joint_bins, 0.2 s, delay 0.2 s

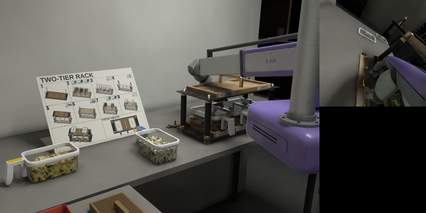R joints -9 80 291 -36 -90 108, 805 11 854, 0 -1 -100, -9 -100 1, 39, tips 14 21 122, 24 75 123, 6 75 123, -9 32 78, -18 32 70. Torso joints 692. Base. Camera -608 609 1274, 94 -20 -27, -21 -98 0

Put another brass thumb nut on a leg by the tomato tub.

128 125 130 128 131 130 97 129 131 128 128 125 128 128 125 128 128 128 128 128 128 128 128 128 128 128
